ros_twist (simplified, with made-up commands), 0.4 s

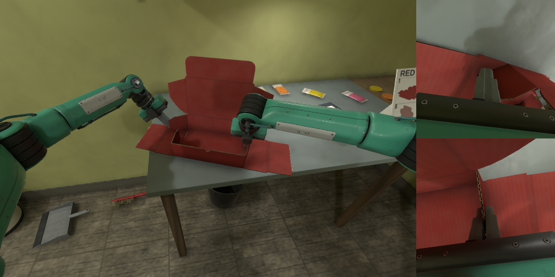R 661 -91 39, 40 -7 -92, -14 -99 1, 3. L 745 219 28, 1 -58 -81, 19 -80 57, 0. Base. Head 5 43. Camera 135 8 527, 73 6 -68, 8 -100 0

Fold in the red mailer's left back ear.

right_twist: {linear: {x: 0.000, y: 0.000, z: 0.000}, angular: {x: 0.00, y: 0.00, z: 0.00}}
right_gripper: {position: 0.003}
left_twist: {linear: {x: -0.074, y: -0.046, z: -0.001}, angular: {x: 0.13, y: -0.42, z: -0.09}}
left_gripper: {position: 0.000}
cmd_vel: {linear: {x: 0.000, y: 0.000}, angular: {z: -0.002}}
head: {pan: 0.00, tilt: 0.00}
